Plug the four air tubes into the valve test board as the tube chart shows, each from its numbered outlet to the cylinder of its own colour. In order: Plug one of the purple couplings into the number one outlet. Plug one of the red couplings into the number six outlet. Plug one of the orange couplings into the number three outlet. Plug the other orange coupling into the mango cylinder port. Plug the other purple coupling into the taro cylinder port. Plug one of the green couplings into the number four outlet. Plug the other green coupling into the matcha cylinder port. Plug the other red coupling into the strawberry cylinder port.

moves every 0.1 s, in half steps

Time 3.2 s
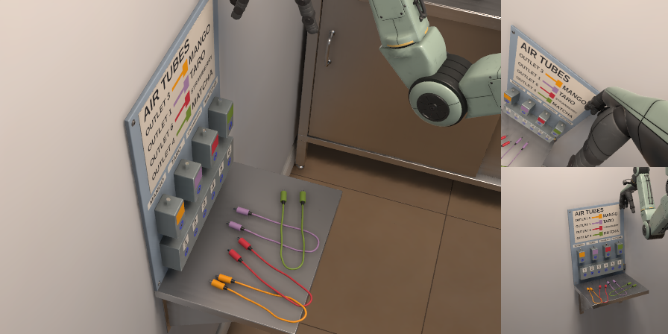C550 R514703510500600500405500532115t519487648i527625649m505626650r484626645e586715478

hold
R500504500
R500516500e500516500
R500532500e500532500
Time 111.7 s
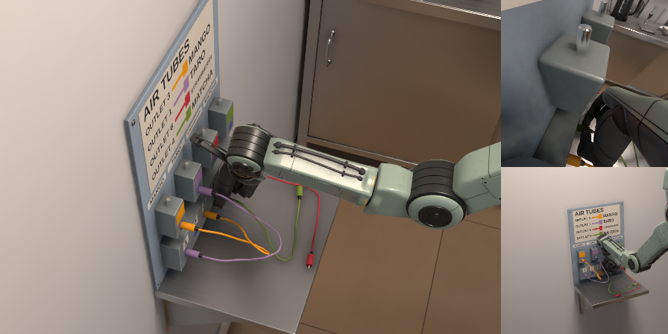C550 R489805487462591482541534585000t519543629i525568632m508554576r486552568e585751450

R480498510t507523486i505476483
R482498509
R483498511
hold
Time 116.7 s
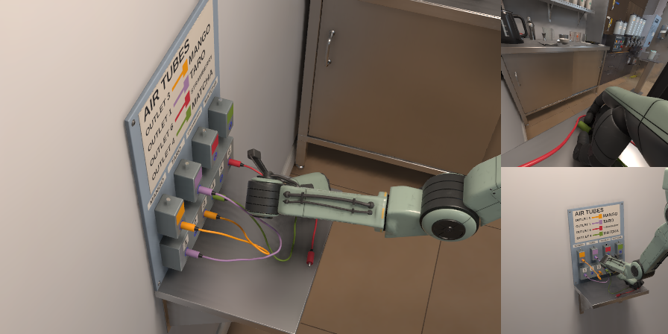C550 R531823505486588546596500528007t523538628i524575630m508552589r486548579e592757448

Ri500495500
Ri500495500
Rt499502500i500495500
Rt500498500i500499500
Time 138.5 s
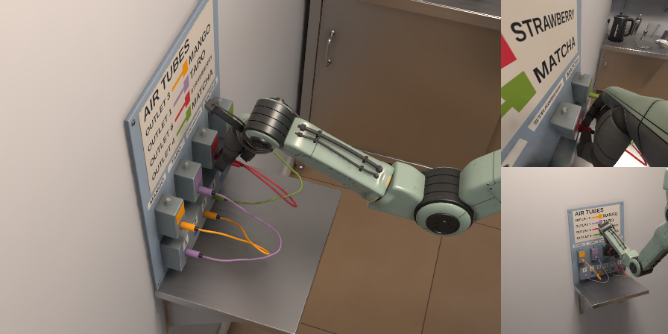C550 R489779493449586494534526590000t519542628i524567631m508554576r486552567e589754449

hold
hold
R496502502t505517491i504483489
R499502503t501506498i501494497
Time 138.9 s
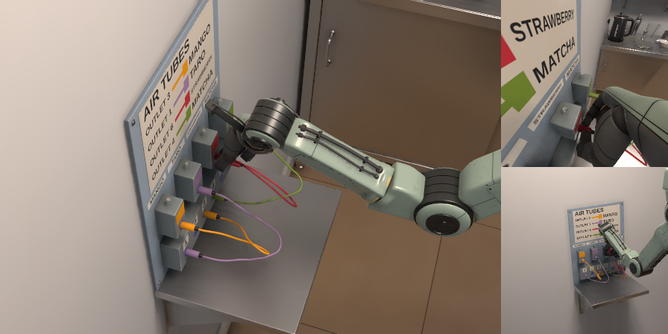C550 R489779492449586494534526590000t519542628i524567631m508554576r486552567e589755448

Rt500499500i500501500
R501504502
R500504500t500499500i500501500
R502502499t500499500i500501500
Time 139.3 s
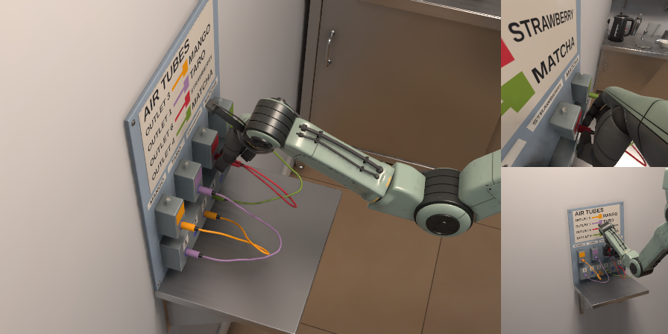C550 R489779493449586494534526590002t519540628i524568631m508554576r486552567e590755448

R509490500501500502500t500497500i499503500
R521474501503500505500t501493501i499509499m500499504r500499504
R533454499504500507500t503490500i499511499m500498508r500499506
R543440497504500512500t503490500i499512499m500498509r500499507
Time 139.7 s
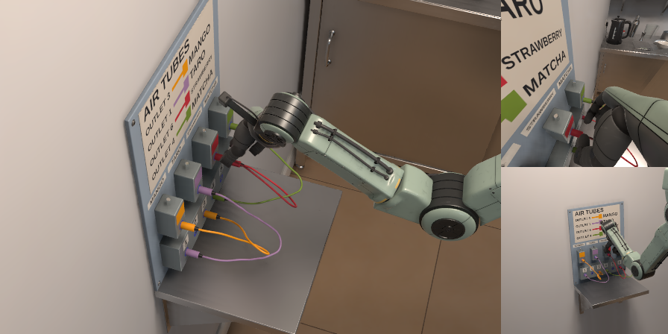C550 R493774493446584496533526591012t520533629i523576631m508552580r486551570e593757448

R548438494504500513500t502495500i499507500m499500507r500499507
R551444490505500515500m499501506r500499506
R547460488504500513500t501501500r500498505
R541476489504500512500
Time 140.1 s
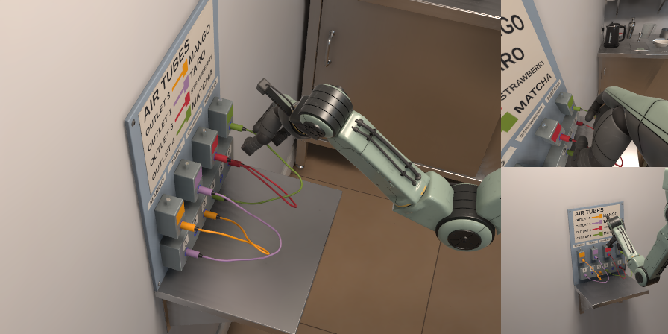C550 R505761491436577499530526592020t522529628i523583631m508552589r486548579e601763446

R531488491503500510500
R521496492501500506500
R509500496
hold
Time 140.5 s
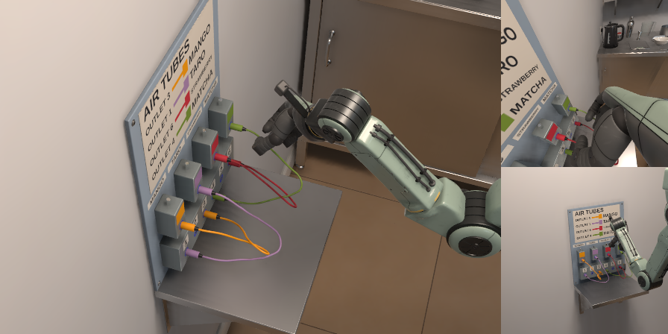C550 R509760489433574499529527592019t522529628i523583631m508553589r486548580e606766445

R500500500500500500500
hold
hold
hold
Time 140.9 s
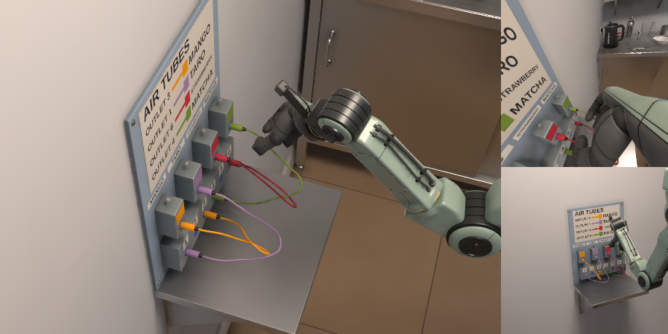C550 R509760489433574499529527592019t522529628i523583631m508553589r486548580e606766445

hold
hold
hold
hold
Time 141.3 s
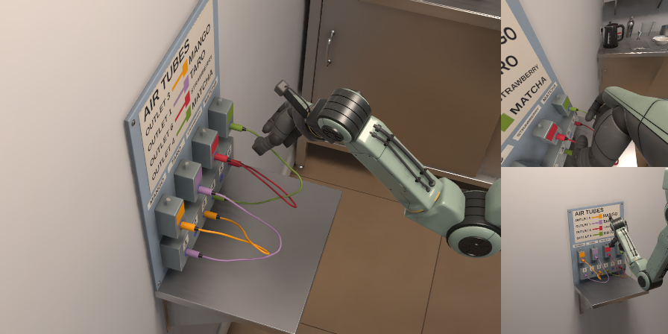C550 R509760489433574499529527592019t522529628i523583631m508553589r486548580e606766445

done
